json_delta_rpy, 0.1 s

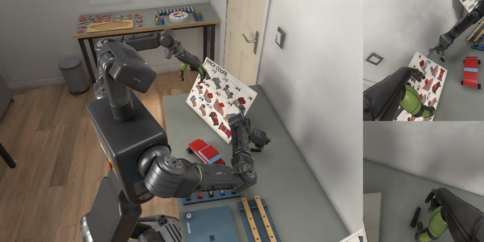R 606 -39 57, 15 19 -97, 76 -65 -1, 35, tips 16 13 111, 15 81 112, 6 44 74, -10 40 66, -21 39 60. L 444 269 327, 0 0 -100, -77 64 0, 75, tips 15 -2 124, 24 -92 125, 6 -92 125, -10 -40 66, -21 -40 59. Base. Camera -133 -657 1061, 35 65 -68, 85 -52 -5

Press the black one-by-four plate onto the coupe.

{"left": {"grip": 0.78}}
